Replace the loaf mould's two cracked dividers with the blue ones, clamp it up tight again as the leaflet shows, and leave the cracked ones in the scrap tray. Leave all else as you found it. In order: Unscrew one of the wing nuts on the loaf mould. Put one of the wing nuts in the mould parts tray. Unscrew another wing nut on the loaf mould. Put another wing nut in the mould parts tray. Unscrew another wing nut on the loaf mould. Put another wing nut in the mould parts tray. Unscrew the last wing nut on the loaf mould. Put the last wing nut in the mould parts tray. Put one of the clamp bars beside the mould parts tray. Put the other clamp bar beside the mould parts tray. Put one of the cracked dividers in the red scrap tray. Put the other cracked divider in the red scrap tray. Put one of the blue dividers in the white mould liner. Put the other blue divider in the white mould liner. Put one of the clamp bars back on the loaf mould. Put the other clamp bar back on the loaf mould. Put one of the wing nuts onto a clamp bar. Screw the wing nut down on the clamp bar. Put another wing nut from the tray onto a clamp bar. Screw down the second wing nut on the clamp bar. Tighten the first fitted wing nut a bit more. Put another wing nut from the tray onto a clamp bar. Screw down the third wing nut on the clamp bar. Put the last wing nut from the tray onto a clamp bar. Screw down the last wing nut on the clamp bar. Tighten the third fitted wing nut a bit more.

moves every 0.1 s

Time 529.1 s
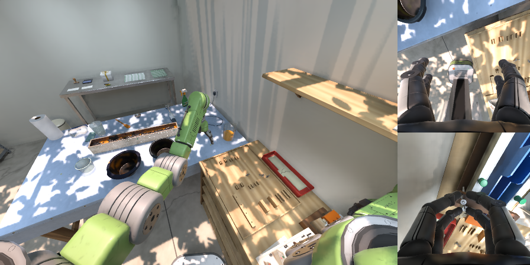C543 R674675292500600501432500427008t519489647i518512646m482511646r482490647e602617265 L496639380499600499600501505126t518574647i518426647m482426647r482574647e472602311

R499498498500537500500t500509497i500493497m500491496r500509496
R499499499500550499500i500493497
R498499499500556499500t500507497r500507497
R498498498500557500500i500495498m500492497r500508497
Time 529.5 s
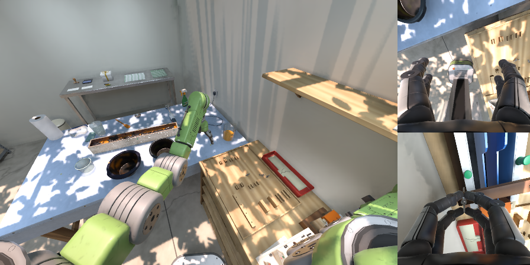C543 R674675292501600500401501489000t519492646i518508644m482508645r482493645e601619265 L496639380499600499600501505126t518574647i518426647m482426647r482574647e472602311

R498498498501557500500
R498498499500558500500i500497498m500493497r500507497
R498498499500559500500t500505498i500498499m500494498r500505498
R498498499500557500500t500504498i500499499m500496498r500504498
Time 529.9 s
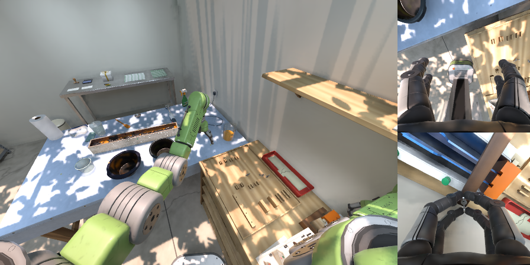C543 R674675292501600500425501566000t519492646i518508644m482509645r482493645e602621265 L496639380499600499600501505126t518574647i518426647m482426647r482574647e472602311

R498498499500548500500
R498498499500537500500m500495498
R498498499500528500500i500497499m500493498r500505498
R498498499500523500500t500506497i500494498m500491496r500508496
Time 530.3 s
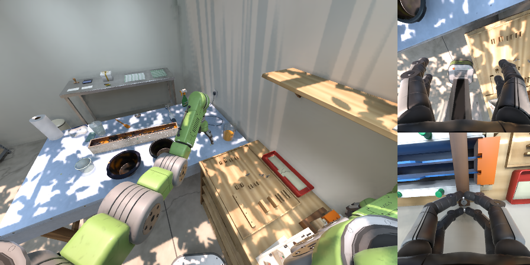C543 R674675292501600499468501595000t519492646i518508644m482509646r482493645e602622265 L496639380499600499600501505126t518574647i518426647m482426647r482574647e472602311

R498498499500520500500t500507497m500490496
R498498499500519500500t500506497i500495498m500491496
R498498499501519500500i500496498m500492497r500507497
R498498499501519500500t499505498m500494498
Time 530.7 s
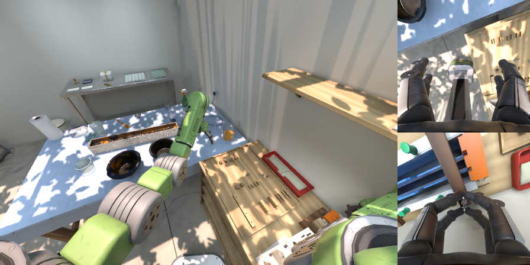C543 R674675292501600499495501600000t519493646i518507644m482509645r482494645e602622265 L496639380499600499600501505126t518574647i518426647m482426647r482574647e472602311

R498498499500519500500i500497499m500493498
R498498499500519500500m500493497r500506497
R499498499500519500500t500505498m500494498r500505498
R499498499500519500500t500504498i500498499m500495498r500504498
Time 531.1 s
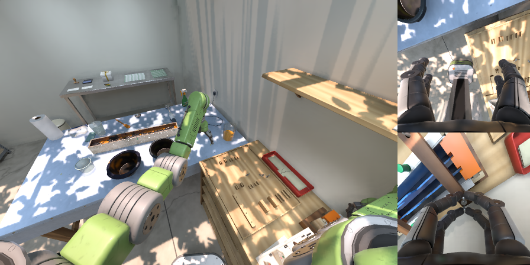C543 R674675292500600499523501597000t518492646i518508644m482509646r482494645e602623265 L496639380499600499600501505126t518574647i518426647m482426647r482574647e472602311

R499498499500519500500i500499500m500496499r500503499
R499498499500519500500t500503499m500497499r500502499
R499498498500519500500i500500499
R499499498500519500500
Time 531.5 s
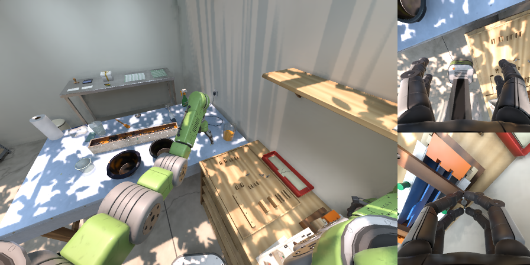C543 R674675292500600499549501587000t519492646i518508644m482510646r482493645e602623265 L496639380499600499600501505126t518574647i518426647m482426647r482574647e472602311

R499499499500519500500t500502499i500501500m500498499r500501499
R499499499500519500500
R499499498500519499500t500503499m500496499r500503499
R499499498500519499500t500505497i500497499m500494497r500505498
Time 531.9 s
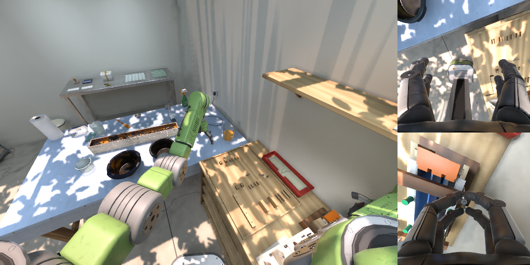C543 R674675292500600499571501571001t519492646i518509644m482510646r482493645e603623265 L496639380499600499600501505126t518574647i518426647m482426647r482574647e472602311

R498499499500519500500t500507497i500495498m500491496r500507497
R499498499500519500500t500505498m500492497r500505498
R499498499501519500500t500504499i500498500m500494498r500504499
R499498498501519500500
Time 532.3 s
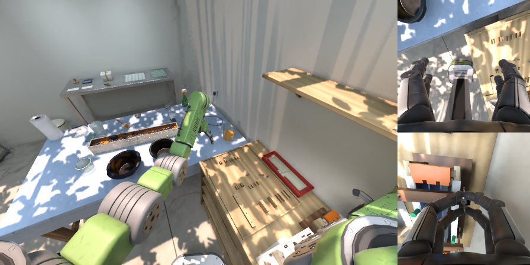C543 R674675292499600499587501549000t519492646i518508644m482509646r482494645e602624265 L496639380499600499600501505126t518574647i518426647m482426647r482574647e472602311

R498498498500519500500t499504498i500499500m500497499r500503499
R499498499500519500500t499502499i500501500m500498500r500501500
R499499499500513500500m500498499
Rt500502499r500499500
